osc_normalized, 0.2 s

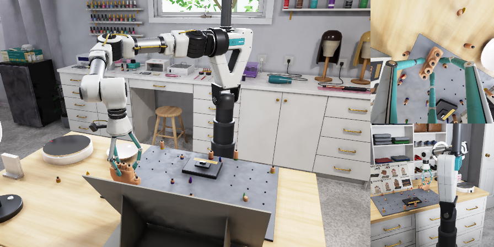R 351 -654 82, 0 0 -100, -71 71 0, 45, tips 0 -30 199, 24 14 199, -24 14 199. Base. Camera 1187 -799 611, -83 39 -40, 42 91 -1

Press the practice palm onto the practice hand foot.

[0.000, 0.000, 0.000, 0.000, 0.000, 0.000, 0.53, 0.000, -0.025, -0.002, 0.000, 0.000, 0.000, 0.017, -0.007, 0.001, 0.000, 0.000, 0.000]
